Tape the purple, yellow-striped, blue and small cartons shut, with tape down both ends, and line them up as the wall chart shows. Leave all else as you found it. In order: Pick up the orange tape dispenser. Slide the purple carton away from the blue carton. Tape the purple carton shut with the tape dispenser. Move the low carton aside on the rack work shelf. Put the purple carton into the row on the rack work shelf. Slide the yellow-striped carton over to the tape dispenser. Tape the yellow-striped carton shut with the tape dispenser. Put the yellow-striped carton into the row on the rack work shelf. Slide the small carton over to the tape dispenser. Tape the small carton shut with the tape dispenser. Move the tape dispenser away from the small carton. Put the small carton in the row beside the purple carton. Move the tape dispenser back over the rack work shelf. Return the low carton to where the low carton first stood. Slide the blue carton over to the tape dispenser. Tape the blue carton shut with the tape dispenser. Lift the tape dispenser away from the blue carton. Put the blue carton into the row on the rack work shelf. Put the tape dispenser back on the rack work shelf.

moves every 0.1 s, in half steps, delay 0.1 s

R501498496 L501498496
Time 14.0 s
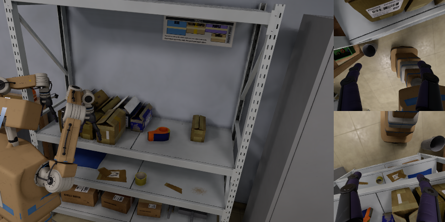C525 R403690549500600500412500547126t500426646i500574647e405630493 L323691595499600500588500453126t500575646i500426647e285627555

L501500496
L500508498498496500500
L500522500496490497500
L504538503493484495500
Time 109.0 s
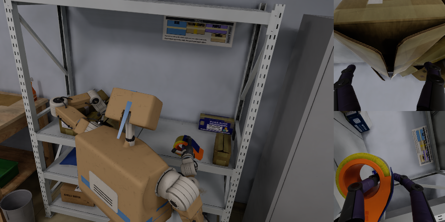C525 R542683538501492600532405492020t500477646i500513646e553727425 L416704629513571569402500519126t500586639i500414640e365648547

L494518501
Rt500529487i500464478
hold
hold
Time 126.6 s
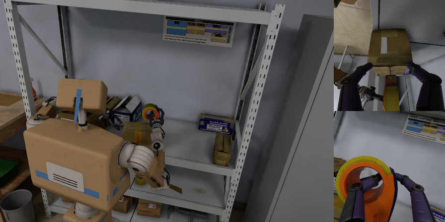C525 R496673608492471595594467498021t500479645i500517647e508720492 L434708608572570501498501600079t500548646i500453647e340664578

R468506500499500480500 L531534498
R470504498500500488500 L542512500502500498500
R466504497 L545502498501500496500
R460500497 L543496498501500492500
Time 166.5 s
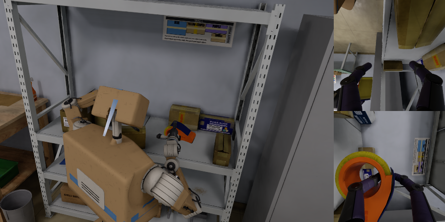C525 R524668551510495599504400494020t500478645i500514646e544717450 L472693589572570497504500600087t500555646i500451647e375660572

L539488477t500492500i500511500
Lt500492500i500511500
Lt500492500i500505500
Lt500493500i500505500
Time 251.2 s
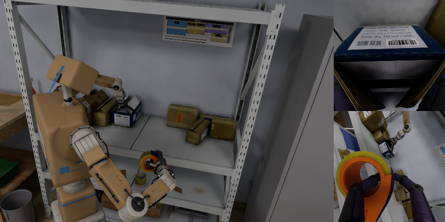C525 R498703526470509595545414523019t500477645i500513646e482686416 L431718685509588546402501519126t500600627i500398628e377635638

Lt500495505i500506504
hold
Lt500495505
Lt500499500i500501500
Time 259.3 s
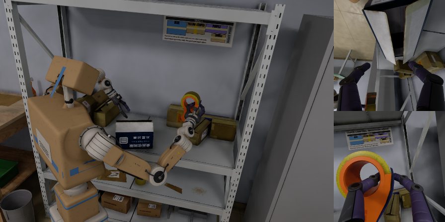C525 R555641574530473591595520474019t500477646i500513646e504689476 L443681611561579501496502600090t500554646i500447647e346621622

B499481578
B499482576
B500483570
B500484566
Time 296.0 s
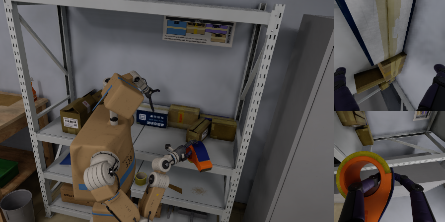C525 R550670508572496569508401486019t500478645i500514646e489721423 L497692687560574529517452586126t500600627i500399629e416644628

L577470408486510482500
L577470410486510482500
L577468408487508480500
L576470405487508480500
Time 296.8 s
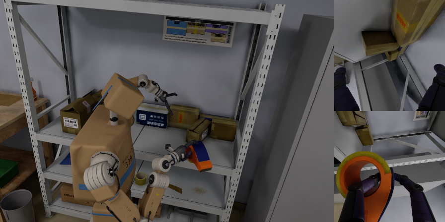C525 R550670508572496569508401486019t500477645i500513646e489721424 L532679648580559510516464592126t500600627i500399629e424650634

L573470407486508482500e562520523
L575470407489508480500
L578470406489510480500
L578468404489510480500
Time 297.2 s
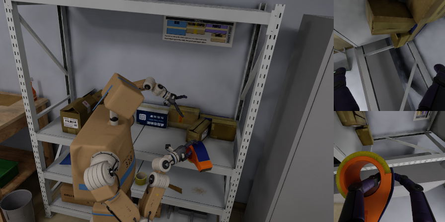C525 R550670508572496569508401486019t500477645i500513646e489721424 L549673628588548500516470594126t500600627i500399629e436653638

L576468405489508480500
L573470407488506482500
L576470405486508482500
L568472414488508482500
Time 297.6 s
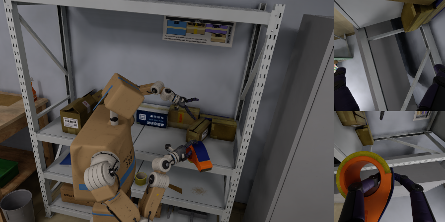C525 R550670508572496569508401486019t500477645i500513646e489721424 L567667608593535491518476595126t500600627i500399629e456656640

L537482449
L509490481
L496494497500500498500
hold
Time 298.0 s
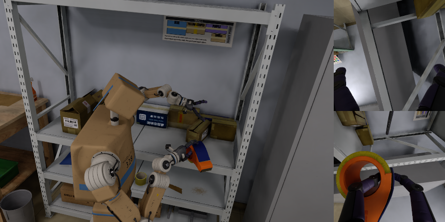C525 R550670508572496569508401486019t500477645i500513646e489721424 L576664597595528486520480596126t500600627i500399629e468659639

hold
hold
hold
hold
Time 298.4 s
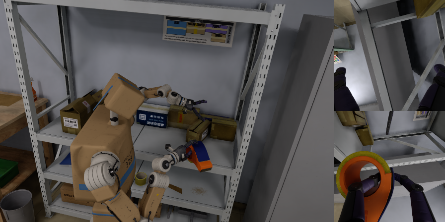C525 R550670508572496569508401486019t500477645i500513646e489721424 L577664597595527486520480596126t500600627i500399629e468659639

L498496498
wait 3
B500500501
B500500505
B501499511
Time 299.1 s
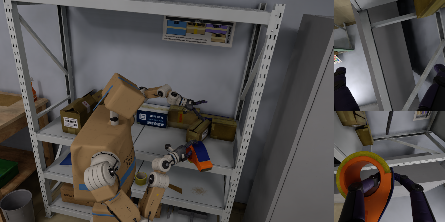C525 R550670508572496569508401486019t500477645i500513646e489721424 L577664597595527486520480596126t500600627i500399629e468659639

B501498517
B501498523
R496496497 B501498528
B501497534
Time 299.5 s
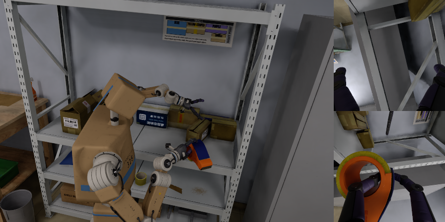C525 R549670512569496572509401486019t500477645i500513646e492721425 L572664603596527491515480597126t500600627i500399629e461659639

B501497540
B502497545
B502496550
B502495555
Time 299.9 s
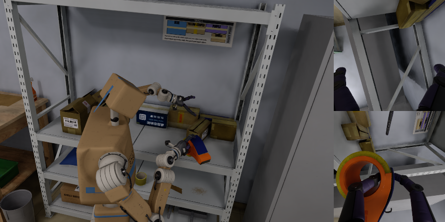C525 R547670523560496580510401487019t500477645i500513646e501722430 L559663615596527502504480598126t500600627i500399629e446659639

B503495559
B503495564
B503495567
B503495572
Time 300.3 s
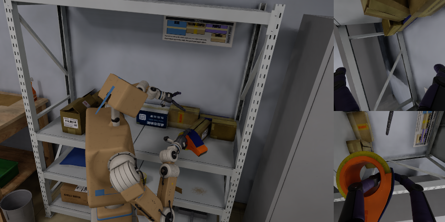C525 R543670538545496589512401489019t500477645i500514646e513721439 L539663631594527518487480597126t500600627i500399629e422659635

B503494575
B503494577
B503494579
B503494582
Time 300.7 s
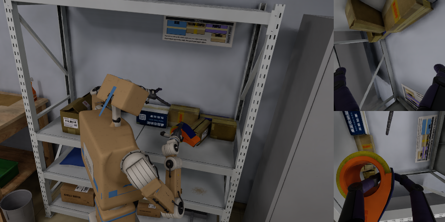C525 R532670557525496597514401492019t500477645i500513646e525722453 L508664647588527539466480592126t500600627i500399629e394659624

B504493584
B504493583
B504494586
B503494587
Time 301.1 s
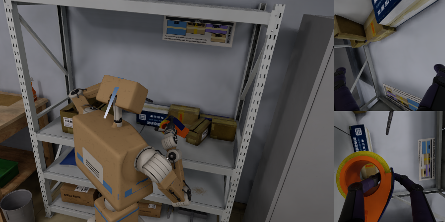C525 R517670574500496600516401496019t500477645i500513646e535721472 L471664655576527559444480580126t500600627i500399629e366659605

B503493589
B504493587
B504493585
B504493587
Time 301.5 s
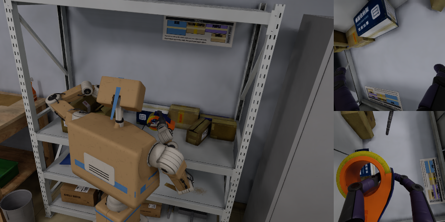C525 R496670587474496597516401500019t500477645i500514646e540722493 L431663653558527577426480564126t500600627i500399629e342659578

B504494585
B503494582
B503494582
B503494578
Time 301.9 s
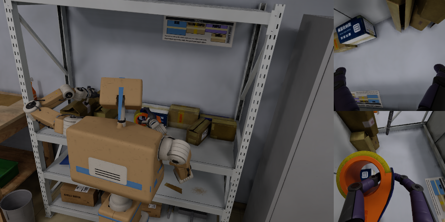C525 R473670595451496587516401504019t500477645i500513646e540721515 L393664643537527589412480543126t500600627i500399629e327659547

B503494575
B503494573
B503494568
B503495564
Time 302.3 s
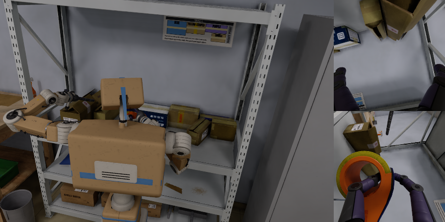C525 R452670596432496574514401508019t500477645i500513646e535722533 L363663625516527595404480521126t500600627i500399629e320659517

B503495562
B502496557
B502496552
B502496546
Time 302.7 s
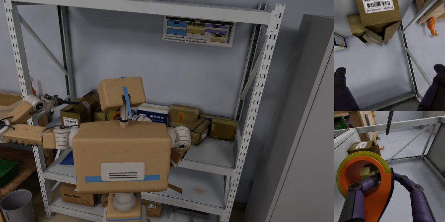C525 R435670594420496560513401510019t500477645i500513646e528721547 L342664606498527596402480504126t500600627i500399629e319659491

B502497541
B501497537
B501497531
B501498526
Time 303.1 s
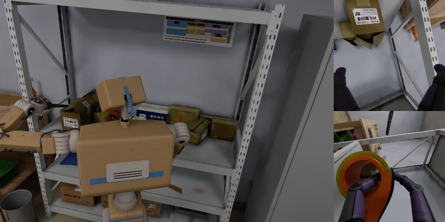C525 R423671590413496549511401512019t500477645i500513646e522721556 L330664590486527595402480491126t500600627i500399629e322659474

B501499521
B501499514
B500499508
hold
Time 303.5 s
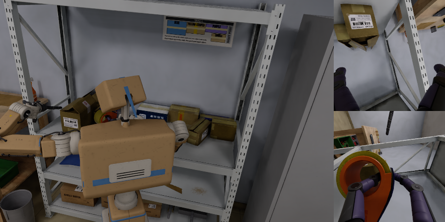C525 R418670588410496544511401512019t500477645i500513646e518721560 L325664582480527594403480485126t500600627i500399629e324659466

hold
hold
hold
R528508502512484489500
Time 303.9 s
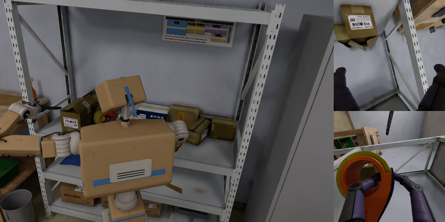C525 R418670588410496543510401512019t500477645i500513646e518721560 L324663581479527594403480484126t500600627i500399629e324659465

R555522508519470476500
R573530514522462469500
R571526512525458467500
R567522509525456465500
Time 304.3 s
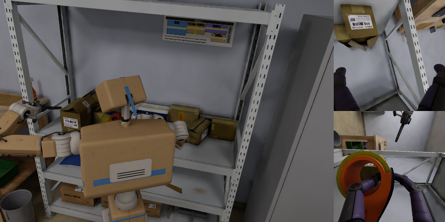C525 R430676589402508520491400496019t500477645i500513646e542704579 L325663582479527594403480484126t500600627i500399629e324659465

R565520509527456465500
R565518511527456465500
R565516511527456465500
R565516511527456467500
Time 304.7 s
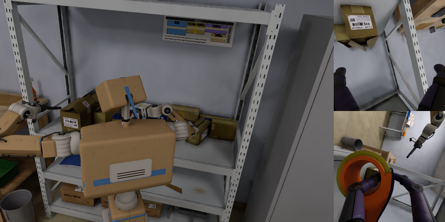C525 R441681590404528495474407474019t500477645i500513646e553692584 L324663581479527594403480484126t500600627i500399629e324659465

R565518509527456467500
R564516507527456467500e499418524
R562516506529456468500e497406520
R563518513529456468500e494392515
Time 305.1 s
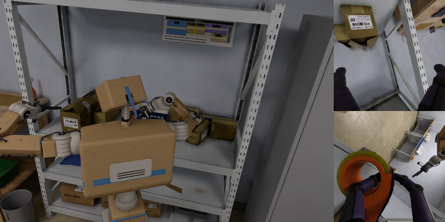C525 R456687592421555472467424444019t500477645i500513646e555671589 L325663581479527594403480484126t500600627i500399629e324659465

R564518519527458467500e482390512
R567520527527458467500e469390508
R568524534529456468500e455392504
R569528542529456468500e448394497
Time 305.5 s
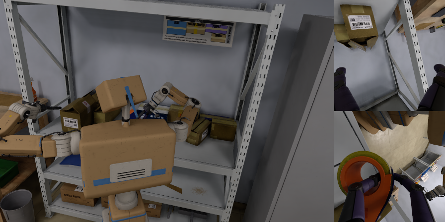C525 R468692596442573464472441424019t500477645i500513646e553655591 L325664581479527594403480484126t500600627i500399629e324659465

R570528548531458468500e437398491
R570528550531458468500e427412488
R568530550531458468500e426424484
R568530550531458468500e428438482
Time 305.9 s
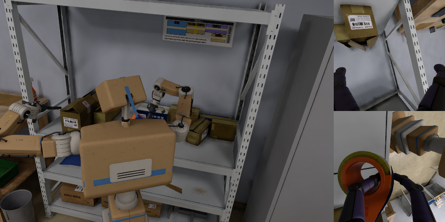C525 R483700606472590466488462408019t500477645i500514646e541634589 L325663581479527594403480484126t500600627i500399629e324659465

R574530550531456466500e434454483
R574532550531456466500e447476489
R572534548529456468500e464494497
R572536548529456468500
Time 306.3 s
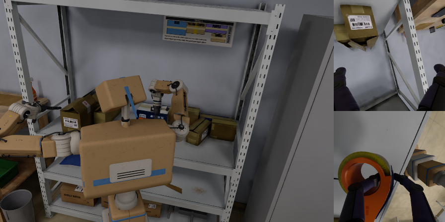C525 R498708618502598482512482402019t500477645i500514646e529625586 L324664581479527594403480484126t500600627i500399629e324659465

R572536546531456468500
R572536546531456468500
R569532544528458470500e509518509
R545520528519472480500e509518509
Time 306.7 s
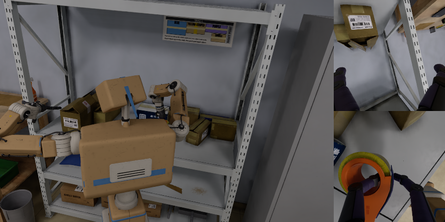C525 R514716629527596506540495409019t500477645i500514646e527625586 L325663581479527594403480484126t500600627i500399629e324659465

Re503508505
hold
R502496498
R502500498502500502500
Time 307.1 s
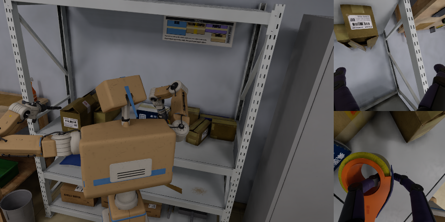C525 R518718632532594514548497412019t500478645i500514646e529627587 L325663581479527594403480484126t500600627i500399629e324659465

R504520499497498520500e543522508
R506542499493496537500e587544512
R508550499491496537500e583554511
R506546499494496527500e557554510
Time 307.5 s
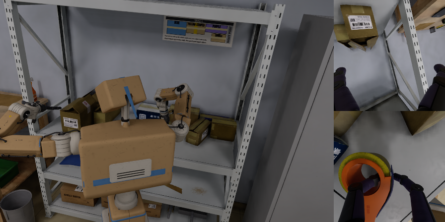C525 R518724632516598510549501413019t500478645i500514646e538631588 L325663581479527594403480484126t500600627i500399629e324659465

R500540498498498514500e529548510
R500534498i500463477
R500520498502500502500
hold
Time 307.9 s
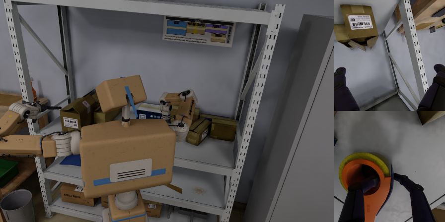C525 R518733632508599508550503414019t500477645i500514646e546641590 L325663581479527594403480484126t500600627i500399629e324659465

hold
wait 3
R500494498
hold
hold
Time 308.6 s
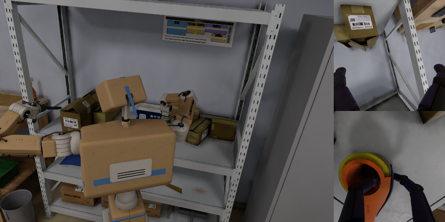C525 R518734632507599508550504414019t500478645i500514646e546641590 L325663581479527594403480484126t500600627i500399629e324659465

hold
R502498498500500500500t500516494i500477489
Rt500502500i500497500
Rt500498500i500502500
Rt500496500i500504500
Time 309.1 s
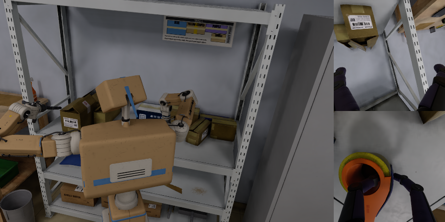C525 R518734632508599508550503414021t500477646i500514646e546642590 L325663581479527594403480484126t500600627i500399629e324659465

Rt500491499i500513499
Rt500480500i500526499
Rt500487500i500521500
Rt500495500i500512500
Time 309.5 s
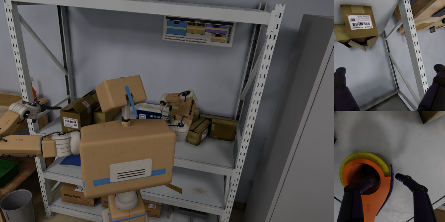C525 R518733632507599508550504414043t500466646i500526646e546641590 L325663581479527594403480484126t500600627i500399629e324659465

Rt500502500
hold
R500488498
R501466496
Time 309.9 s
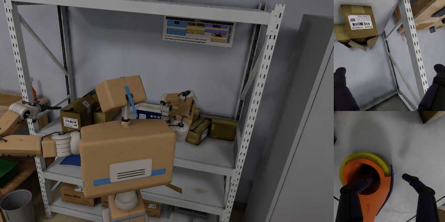C525 R518733632507599508550504414060t500461646i500538646e546641590 L325663581479527594403480484126t500600627i500399629e324659465

R499448494
R499440494
R499434494
R499422492
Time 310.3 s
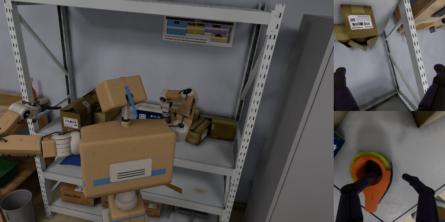C525 R517724632507599509550504414060t500461646i500538646e547637589 L325663581479527594403480484126t500600627i500399629e324659465

R499412492
R497404492e477440477
R497418494e473444476
R499458496
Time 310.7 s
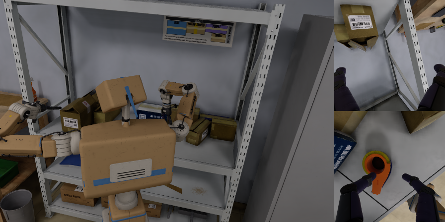C525 R516706630507599509550504414060t500461646i500538646e546626584 L325663581479527594403480484126t500600627i500399629e324659465

R502488498
hold
hold
hold
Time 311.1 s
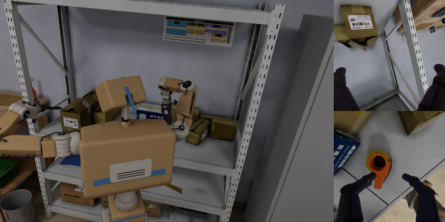C525 R516701630507599508550504414060t500461646i500538646e544623583 L325664581479527594403480484126t500600627i500399629e324659465

hold
R503498496
R503500496
hold
hold
